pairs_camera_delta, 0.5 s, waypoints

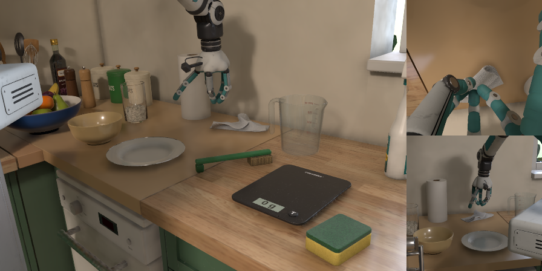R 35 -115 1148, 7 91 42, 25 -42 87, 7, tips 0 -10 147, 112 -36 129, 7 10 147, -8 10 147, -16 -5 147. Camera 390, -5 -94 -32

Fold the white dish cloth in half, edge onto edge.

position x=+40 y=+9 z=+24 rotation rx=+5.5 ry=+7.0 rz=+1.0 grip=-1 thumb thumb_x=+0 thumb_y=+0 thumb_z=+0 index index_x=+0 index_y=+1 index_z=+0 middle middle_x=-1 middle_y=+0 middle_z=+0 ring ring_x=+0 ring_y=+0 ring_z=+0 little little_x=+0 little_y=+0 little_z=+0
